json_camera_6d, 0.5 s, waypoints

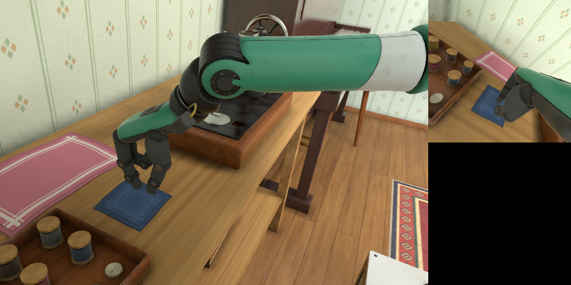R -126 72 589, -8 86 50, -91 -27 31, 0, tips 21 43 153, 24 73 155, 8 54 93. Camera 424, 8 -86 -50
{"arm": {"position": [-0.126, 0.072, 0.589], "rotation": [-0.406, 0.429, -0.807, -0.910, -0.270, 0.315], "gripper": 0.000, "thumb": [0.021, 0.043, 0.153], "index": [0.024, 0.073, 0.155], "middle": [0.008, 0.054, 0.093]}}

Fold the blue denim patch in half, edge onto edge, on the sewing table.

{"arm": {"position": [-0.129, 0.105, 0.610], "rotation": [-0.407, 0.427, -0.807, -0.909, -0.273, 0.314], "gripper": 0.000, "thumb": [0.021, 0.043, 0.153], "index": [0.024, 0.073, 0.155], "middle": [0.008, 0.054, 0.093]}}
